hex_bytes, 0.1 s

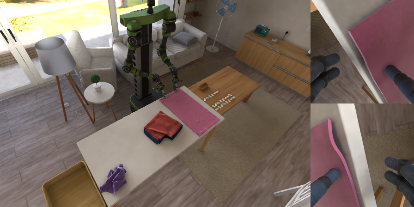R 160 1367 1323, 28 82 -50, -39 58 72, 67, tips 0 -43 146, 12 41 147, -12 41 147. L 316 1367 1438, 5 82 -57, 7 -57 -82, 67, tips 0 43 145, 12 -41 147, -12 -41 147. Base. Camera 2140, 4 75 66, 100 -5 0

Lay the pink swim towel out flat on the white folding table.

80D82C7DD8008008007A48008008008008008008008008007E07D57E1800800800796800800800800800800800800800800800800
